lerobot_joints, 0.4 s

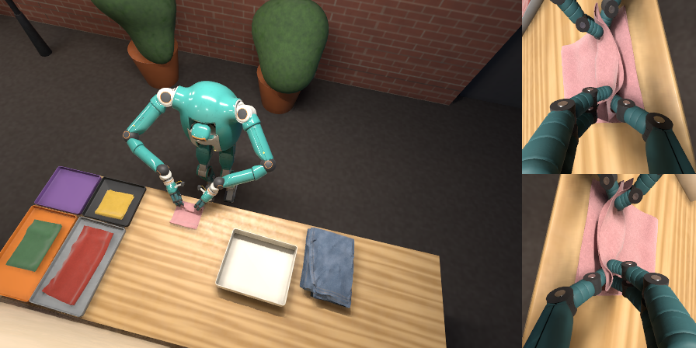R joints 56 46 -63 102 -134 44 -128, 517 -41 833, 47 49 -73, 77 18 61, 0, tips 0 -7 146, 12 5 147, -12 6 148. L joints 56 51 -65 104 -132 41 -129, 517 70 834, 48 -49 -73, -77 18 -62, 0, tips 0 7 145, 12 -4 146, -12 -5 147. Torso joints 486. Base. Camera 1098 512 2483, -48 -6 -87, -23 97 5
{"right_j1.pos": 55.6, "right_j2.pos": 45.7, "right_j3.pos": -63.4, "right_j4.pos": 102.1, "right_j5.pos": -134.1, "right_j6.pos": 44.5, "right_j7.pos": -128.3, "right_grip.pos": 0, "right_thumb_x.pos": 0.0, "right_thumb_y.pos": -7.0, "right_thumb_z.pos": 146.1, "right_index_x.pos": 11.5, "right_index_y.pos": 5.4, "right_index_z.pos": 147.1, "right_middle_x.pos": -11.5, "right_middle_y.pos": 6.4, "right_middle_z.pos": 148.0, "left_j1.pos": 55.7, "left_j2.pos": 50.7, "left_j3.pos": -65.0, "left_j4.pos": 103.9, "left_j5.pos": -132.4, "left_j6.pos": 41.0, "left_j7.pos": -128.9, "left_grip.pos": 0, "left_thumb_x.pos": 0.0, "left_thumb_y.pos": 6.6, "left_thumb_z.pos": 145.1, "left_index_x.pos": 11.5, "left_index_y.pos": -3.8, "left_index_z.pos": 146.4, "left_middle_x.pos": -11.5, "left_middle_y.pos": -4.6, "left_middle_z.pos": 147.4, "t1.pos": 485.7, "forward.pos": 0.0, "left.pos": 0.0, "turn_left.pos": 0.0}

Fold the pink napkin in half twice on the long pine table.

{"right_j1.pos": 55.7, "right_j2.pos": 45.8, "right_j3.pos": -63.2, "right_j4.pos": 103.0, "right_j5.pos": -134.4, "right_j6.pos": 45.2, "right_j7.pos": -127.7, "right_grip.pos": 30, "right_thumb_x.pos": 0.0, "right_thumb_y.pos": -28.5, "right_thumb_z.pos": 145.4, "right_index_x.pos": 11.5, "right_index_y.pos": 27.1, "right_index_z.pos": 146.6, "right_middle_x.pos": -11.5, "right_middle_y.pos": 27.1, "right_middle_z.pos": 146.4, "left_j1.pos": 55.9, "left_j2.pos": 50.8, "left_j3.pos": -64.9, "left_j4.pos": 104.4, "left_j5.pos": -132.5, "left_j6.pos": 41.5, "left_j7.pos": -128.5, "left_grip.pos": 31, "left_thumb_x.pos": 0.0, "left_thumb_y.pos": 28.8, "left_thumb_z.pos": 145.5, "left_index_x.pos": 11.5, "left_index_y.pos": -27.0, "left_index_z.pos": 146.3, "left_middle_x.pos": -11.5, "left_middle_y.pos": -26.9, "left_middle_z.pos": 146.4, "t1.pos": 485.6, "forward.pos": -0.1, "left.pos": 0.0, "turn_left.pos": 0.0}
